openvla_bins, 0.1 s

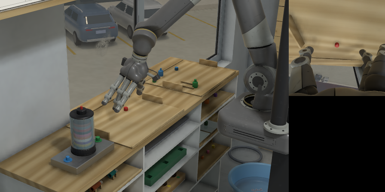R -64 6 1880, -24 83 51, -52 33 -79, 150, tips 0 -88 177, 30 125 157, 0 85 178, -30 123 158. Base. Camera 812, 1 -92 -39

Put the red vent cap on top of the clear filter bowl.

127 129 128 128 128 128 220 128 130 128 128 128 128 128 125 128 128 128 128 128 128 128
